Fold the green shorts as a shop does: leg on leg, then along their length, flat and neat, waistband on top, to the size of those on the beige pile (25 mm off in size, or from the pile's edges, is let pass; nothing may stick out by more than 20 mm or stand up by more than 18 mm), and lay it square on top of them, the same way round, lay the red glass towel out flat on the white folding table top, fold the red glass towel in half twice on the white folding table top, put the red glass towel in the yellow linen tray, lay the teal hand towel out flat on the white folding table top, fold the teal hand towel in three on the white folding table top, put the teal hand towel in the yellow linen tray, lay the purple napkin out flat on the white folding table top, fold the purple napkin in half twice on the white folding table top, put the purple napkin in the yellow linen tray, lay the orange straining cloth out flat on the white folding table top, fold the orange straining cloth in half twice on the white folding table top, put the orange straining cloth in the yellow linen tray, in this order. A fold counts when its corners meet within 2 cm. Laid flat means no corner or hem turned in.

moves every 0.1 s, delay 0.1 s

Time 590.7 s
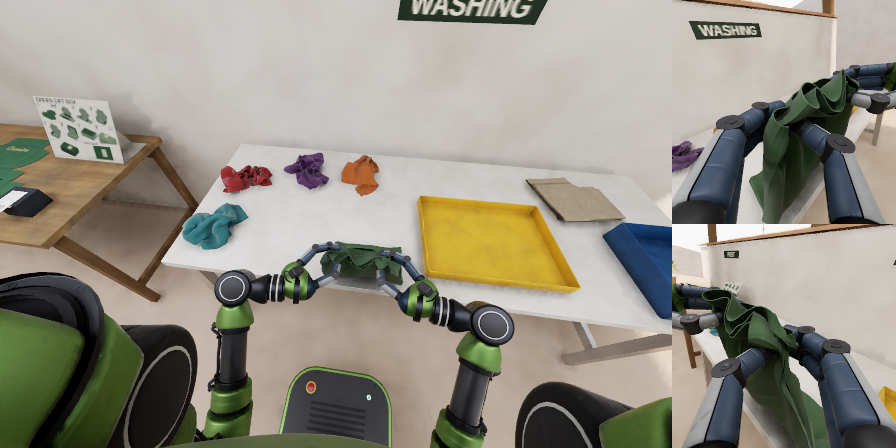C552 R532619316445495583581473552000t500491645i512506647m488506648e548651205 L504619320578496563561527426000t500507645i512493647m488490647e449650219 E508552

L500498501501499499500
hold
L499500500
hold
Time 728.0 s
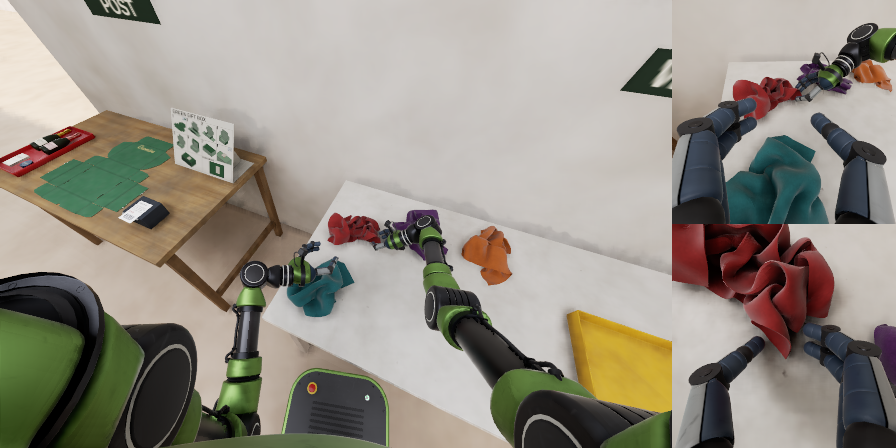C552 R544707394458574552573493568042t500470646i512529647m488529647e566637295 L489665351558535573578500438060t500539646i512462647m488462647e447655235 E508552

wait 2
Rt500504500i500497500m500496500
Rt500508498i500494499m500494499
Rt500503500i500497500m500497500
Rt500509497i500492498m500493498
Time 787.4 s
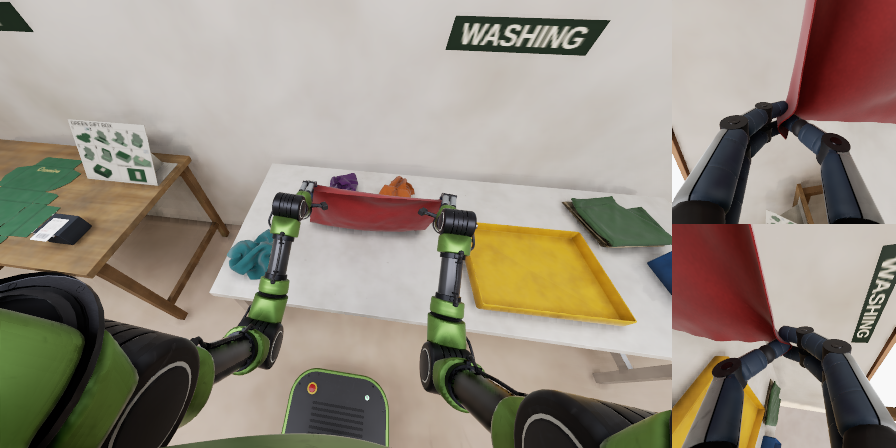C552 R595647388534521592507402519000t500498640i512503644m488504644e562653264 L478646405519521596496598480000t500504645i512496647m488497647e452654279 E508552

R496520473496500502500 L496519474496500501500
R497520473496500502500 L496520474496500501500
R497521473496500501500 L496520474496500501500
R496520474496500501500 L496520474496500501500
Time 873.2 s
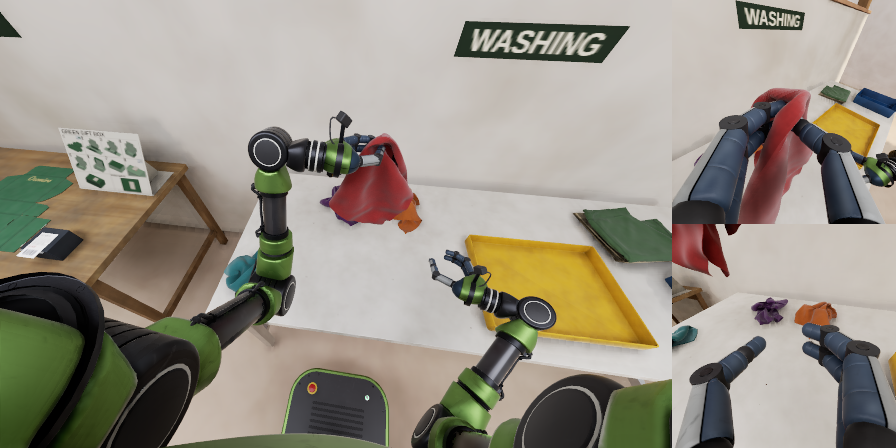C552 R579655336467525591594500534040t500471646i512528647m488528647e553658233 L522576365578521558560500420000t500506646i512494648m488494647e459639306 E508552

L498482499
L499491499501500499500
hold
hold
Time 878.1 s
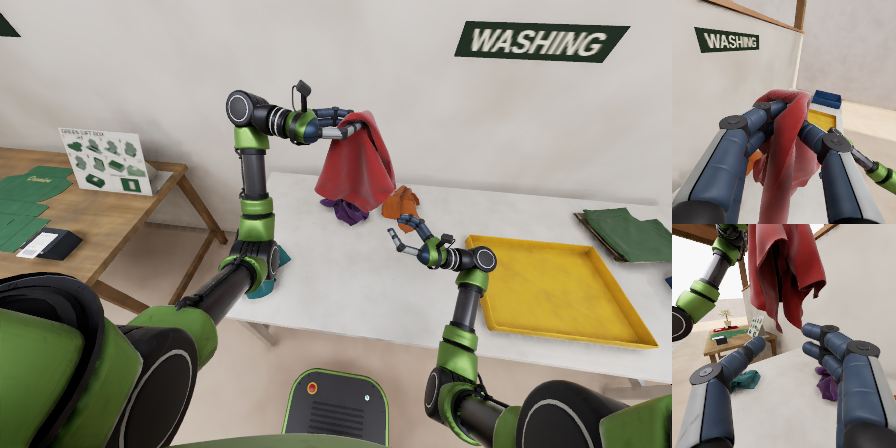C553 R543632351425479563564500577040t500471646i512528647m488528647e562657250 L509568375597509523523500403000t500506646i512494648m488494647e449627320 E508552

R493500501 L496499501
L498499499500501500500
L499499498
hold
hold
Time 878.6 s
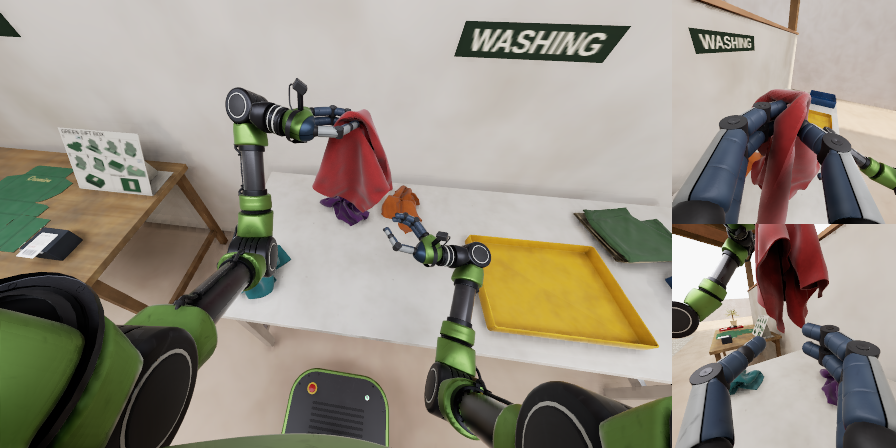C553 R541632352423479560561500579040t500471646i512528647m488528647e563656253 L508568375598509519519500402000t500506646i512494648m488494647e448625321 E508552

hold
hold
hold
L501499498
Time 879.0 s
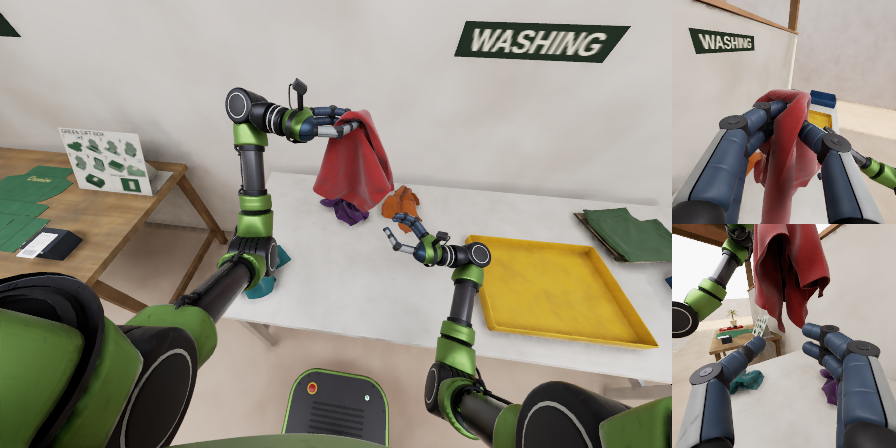C553 R541632352423479560561500579040t500471646i512528647m488528647e563656253 L508568375598509519519500402000t500506646i512494648m488494647e448625321 E508552

hold
hold
hold
hold
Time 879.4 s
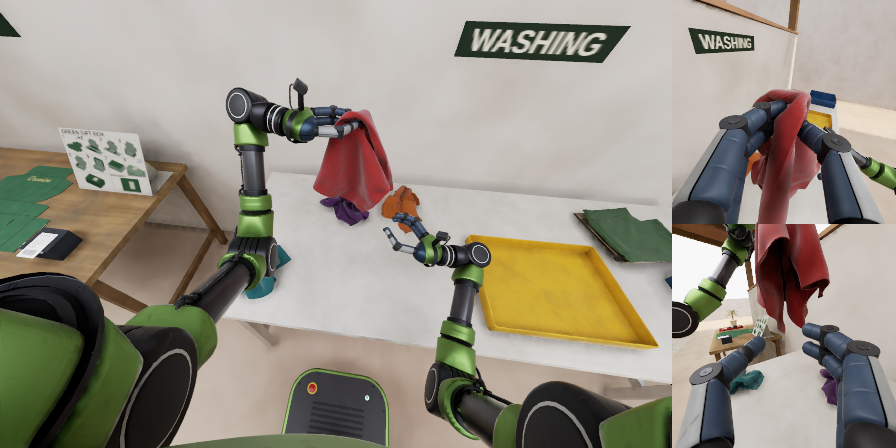C553 R541632352423479560561500579040t500471645i512528647m488528647e563656253 L508568375598509519520500402000t500506646i512494648m488494647e448625321 E508552

hold
hold
hold
hold
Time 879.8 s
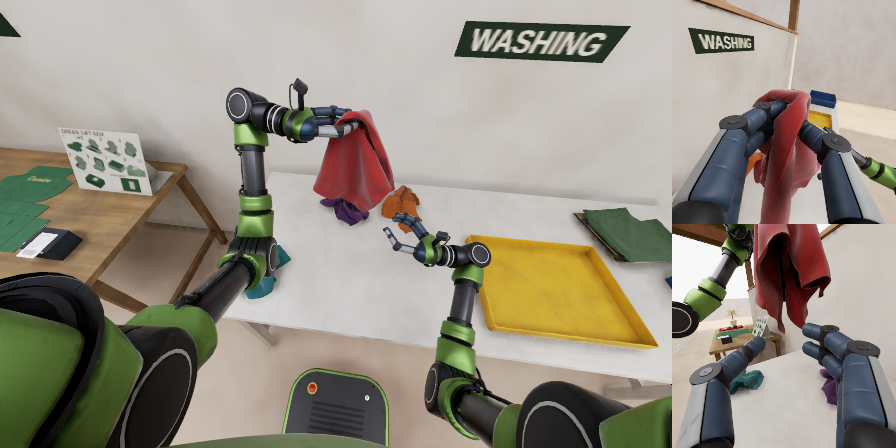C553 R541632352423479560561500579040t500471645i512528647m488528647e563656253 L508568375598509519520500402000t500506646i512494648m488494647e448625321 E508552

hold
hold
hold
hold
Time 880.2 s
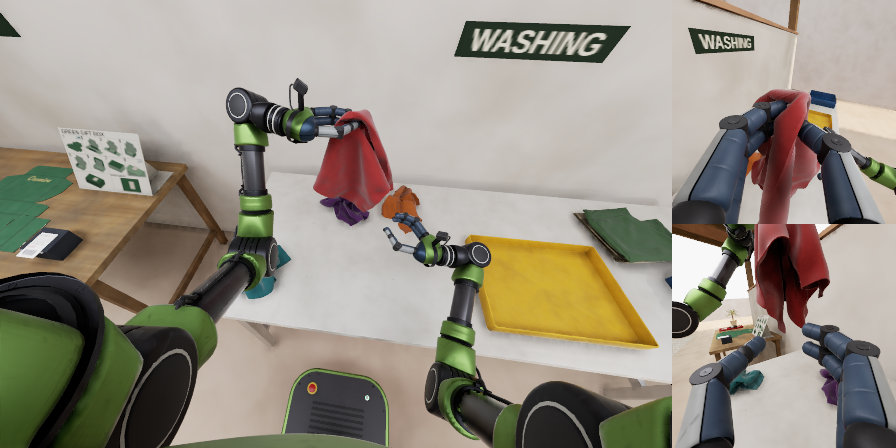C553 R541632352423479560561500579040t500471646i512528647m488528647e563656253 L508568375598509519520500402000t500506646i512494648m488494647e448625321 E508552

hold
hold
hold
hold
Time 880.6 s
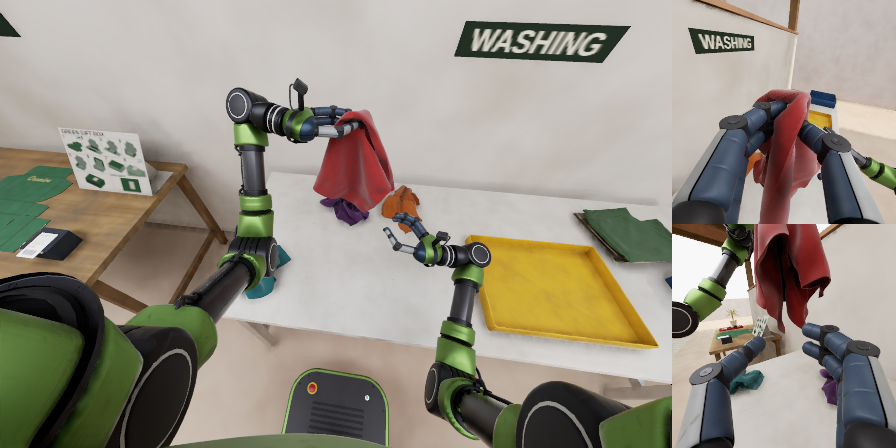C553 R541632352423479560561500579040t500471646i512528647m488528647e563656253 L508568375598509519520500402000t500506646i512494648m488494647e448625321 E508552

hold
hold
hold
R497499500501500499500
R494499502503500498500t500499500i500501500m500501500
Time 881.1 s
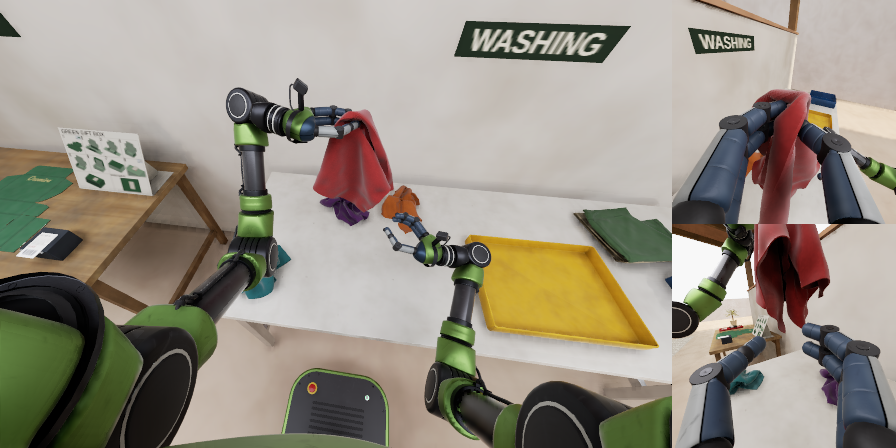C553 R541632352423479560561500579040t500471646i512528647m488528647e563656253 L508568375598509519520500402000t500506646i512494648m488494647e448625321 E508552

R489499505505501496500
R486499506507501495500
R484498507507501494500t500499500i500501500m500501500
R484498508508501494500t500499500i500501500
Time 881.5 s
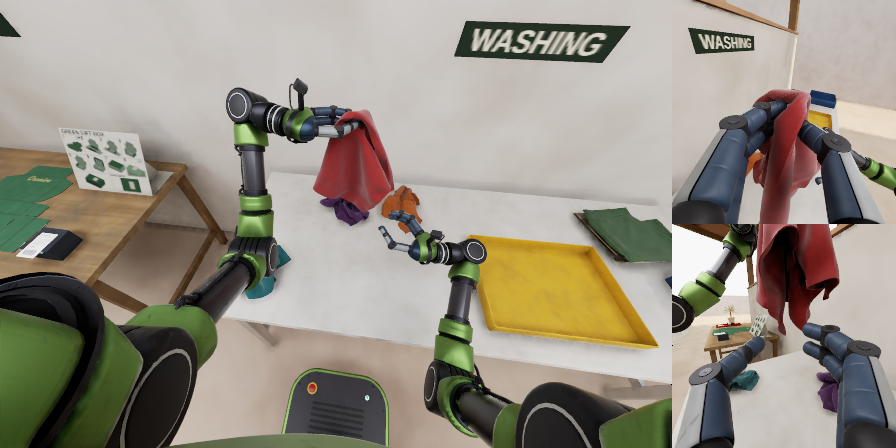C553 R537632354422479559562492578041t500470646i512529647m488529647e562656254 L508568375598509519520500402000t500506646i512494648m488494647e448625321 E508552

R484497508508501494500
R484498508508500494500
R484498508507500495500
R484498508506500496500
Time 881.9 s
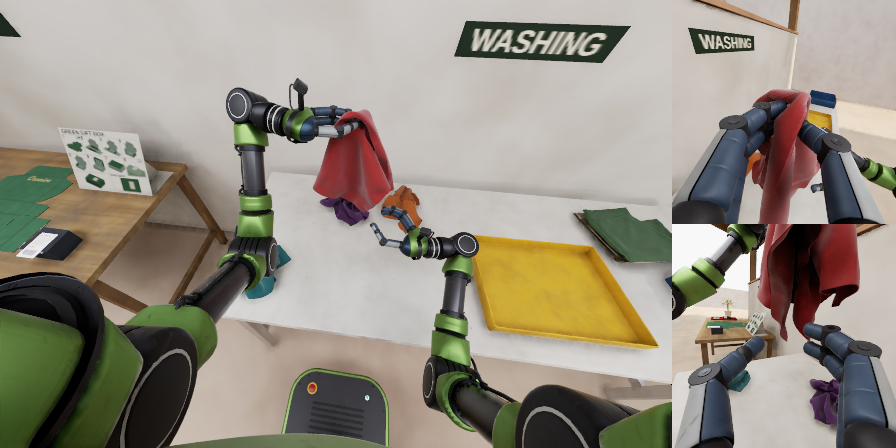C553 R531632357421479558561480576043t500470646i512529647m488529647e562655256 L508568375598509519520500402000t500506646i512494648m488494647e448625321 E508552

R484497508503501497500
R484497508
R484497508
R484498509t500501500i500499500m500499500
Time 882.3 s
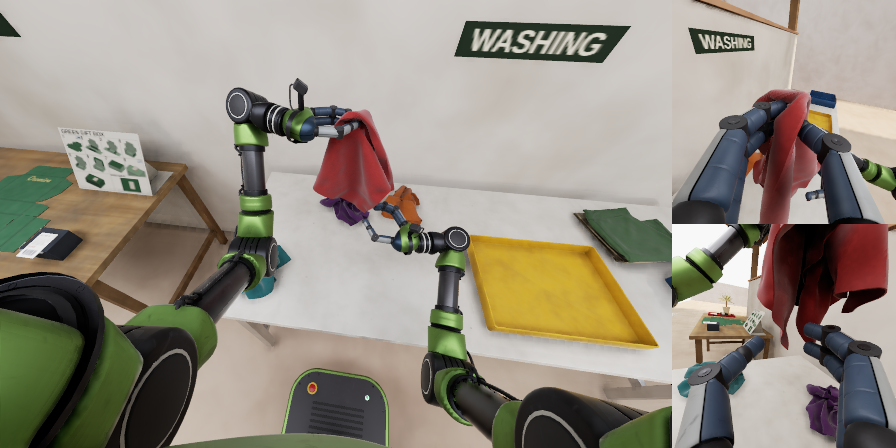C553 R526631360421479558561475575043t500470646i512529647m488529647e561655258 L508568375598509519520500402000t500506646i512494648m488494647e448625321 E508552

R484498509t500505499i500496499m500496499
R485498509t500502500i500498500m500498500
R487498507t500506499i500495499m500495499
R490498505t500499500i500500501m500500501
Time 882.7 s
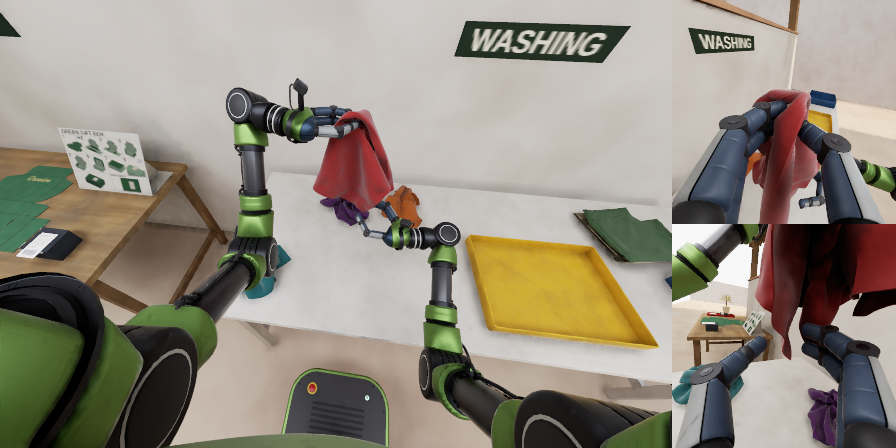C553 R520630364421479558561475575037t500472645i512527646m488527646e560654261 L508568375598509519520500402000t500506646i512494648m488494647e448625321 E508552

Rt500499500m500501500
R497499500i500501500m500501500
hold
hold
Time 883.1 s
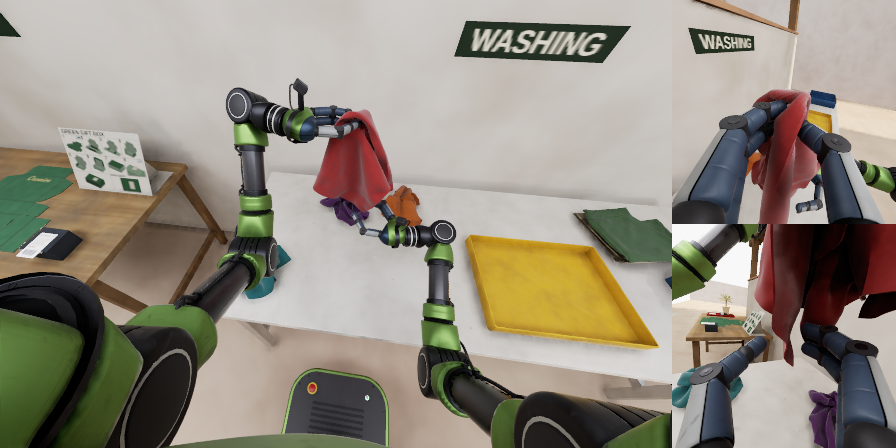C553 R518630365421480558561476575037t500472645i512527647m488527647e560654262 L508568375598509519520500402000t500506646i512494648m488494647e448625321 E508552

hold
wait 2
R501499499
hold
R501499498
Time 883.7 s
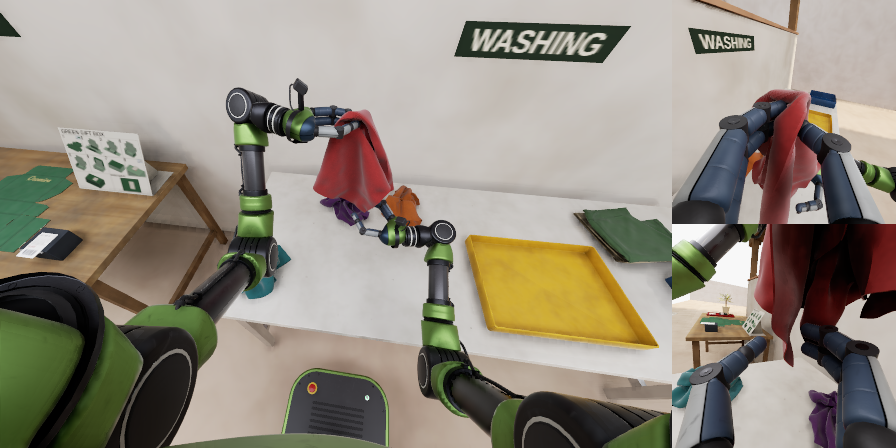C553 R518630365421480558561476575037t500472645i512526646m488526646e560654262 L508568375598509519519500402000t500506646i512494648m488494647e448625321 E508552

hold
hold
hold
hold
hold
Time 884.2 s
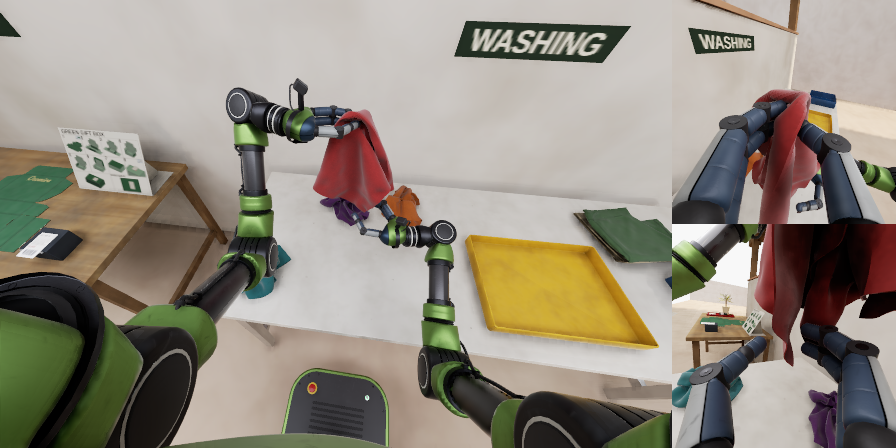C553 R518630365421480558561476575037t500472645i512526646m488526646e560654262 L508568375598509519519500402000t500506646i512494648m488494647e448625321 E508552

R498499501t500503500i500496500m500497500
R496498502i500497500
Rt500514496i500490497m500489497
Rt500503500i500498500m500498500
Rt500513496i500490497m500490497
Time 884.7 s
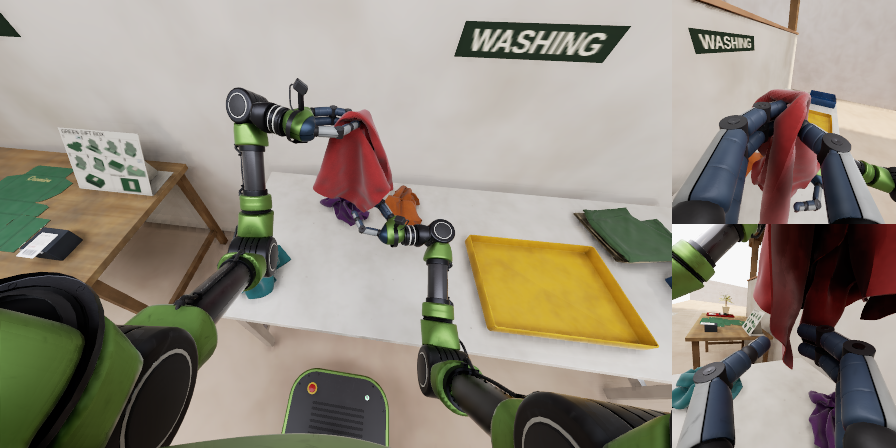C553 R517630366421480558561476575024t500479644i512521645m488521645e560654263 L508568375598509519520500402000t500506646i512494648m488494647e448625321 E508552

Rt500495503i500503502m500504502
Rt500495502
hold
Rt500501501i500499501m500499501
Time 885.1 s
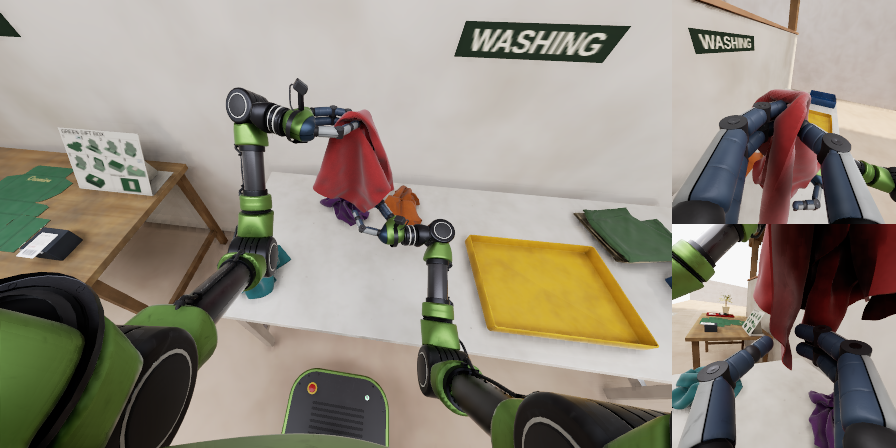C553 R517630366421480558561476575026t500478645i512521646m488522646e560654263 L508568375598509519519500402000t500506646i512494648m488494647e448625321 E508552

Rt500505500i500495500m500495500
hold
Rt500506500i500494500m500494500
Rt500505500i500495500m500495500
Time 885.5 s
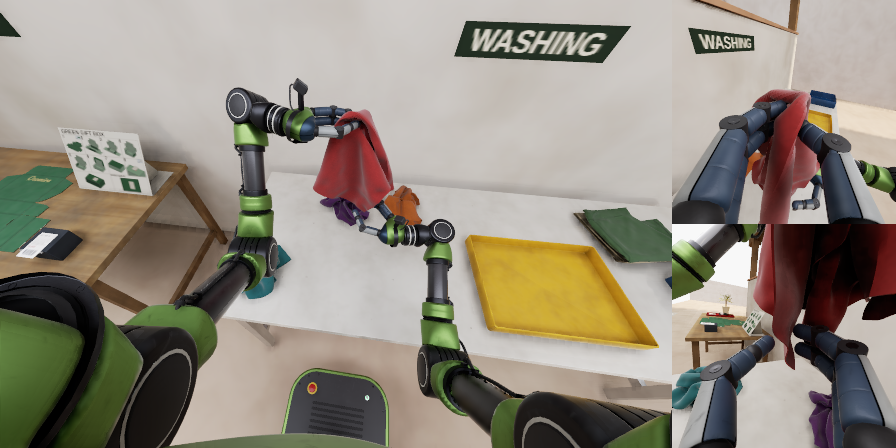C553 R517630366421480558561476575019t500481646i512518647m488518647e560654263 L508568375598509519520500402000t500506646i512494648m488494647e448625321 E508552

Rt500505500i500495500m500495500
Rt500505500i500494500m500494500
Rt500505500i500495500m500494500
Rt500505500i500495500m500494500
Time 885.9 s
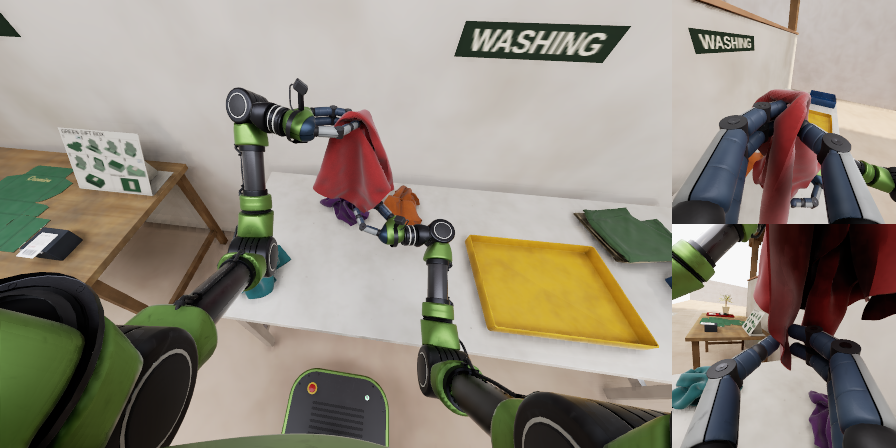C553 R517630366421480558561476575008t500487646i512512647m488512647e560654263 L508568375598509519519500402000t500506646i512494648m488494647e448625321 E508552

Rt500505500i500494500m500494500
Rt500505500i500494500m500494500
Rt500505500i500494500m500494500
Rt500506500i500494500m500494500
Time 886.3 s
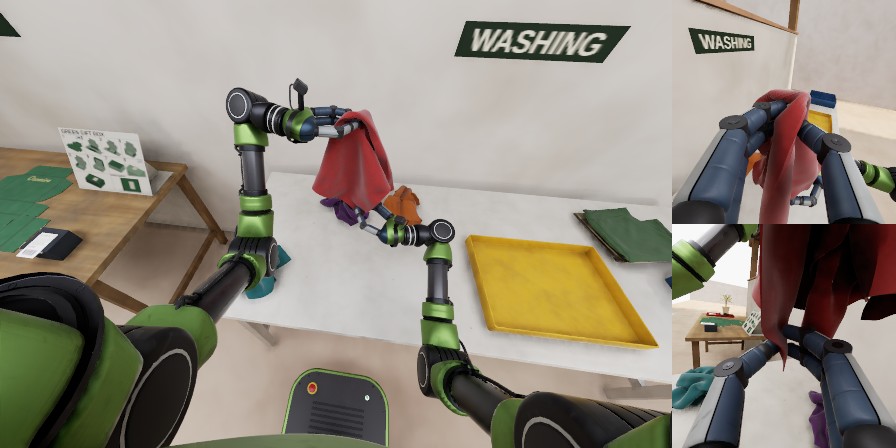C553 R517630366421480558561476575000t500492646i512506647m488506647e560654263 L508568375598509519519500402000t500506646i512494648m488494647e448625321 E508552

Rt500505498i500496498m500496498
Rt500518491i500485493m500485493
Rt500529482i500476487m500476487
Rt500533477i500471483m500472483
